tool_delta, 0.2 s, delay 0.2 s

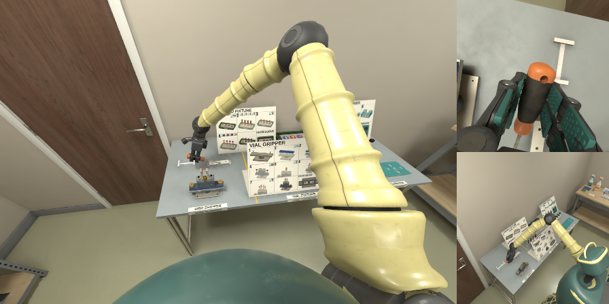R -194 623 628, -28 96 3, 0 -3 100, 32. Camera 750, 0 68 73, 100 0 0

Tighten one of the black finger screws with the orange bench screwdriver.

R559557461480550534496
